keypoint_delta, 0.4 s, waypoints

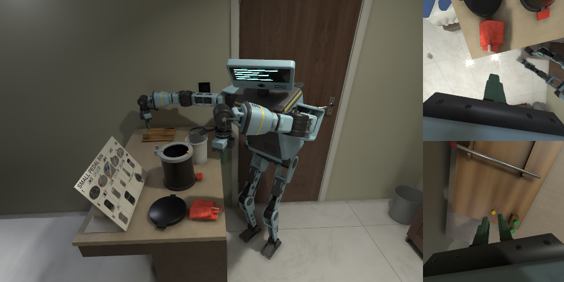R -508 809 1661, 2 100 -1, 52 -1 -86, 20. L 24 585 852, 0 100 0, 43 0 90, 0. Base. Camera 1773, -2 50 87, 100 5 0

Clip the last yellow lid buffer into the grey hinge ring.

R501547497495500502495502502 L500500500502500504498500495 B500500500
